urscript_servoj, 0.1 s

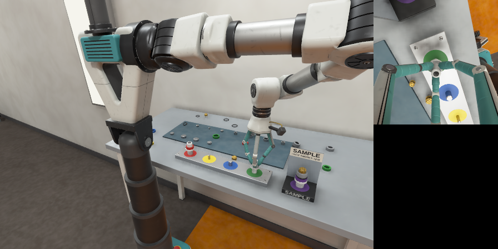R joints 59 99 -92 127 -105 61 86, 230 -382 63, -1 3 -100, -57 82 3, 12, tips 0 -11 198, 10 7 199, -12 7 198. Torso joints 505. Base. Camera -466 -507 561, 78 47 -42, 48 -87 -8
servoj([1.0238, 1.7337, -1.6042, 2.2245, -1.8379, 1.0640, 1.5086])
rq_move(238)
set_thumb([0.000, -0.011, 0.198])
set_index([0.010, 0.007, 0.199])
set_middle([-0.012, 0.007, 0.198])
set_torso([0.505])
set_base([0.000, 0.000, 0.0000])

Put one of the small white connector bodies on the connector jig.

servoj([1.0234, 1.7325, -1.6047, 2.2233, -1.8390, 1.0630, 1.5088])
rq_move(255)
set_thumb([0.000, -0.012, 0.198])
set_index([0.010, 0.007, 0.200])
set_middle([-0.012, 0.007, 0.199])
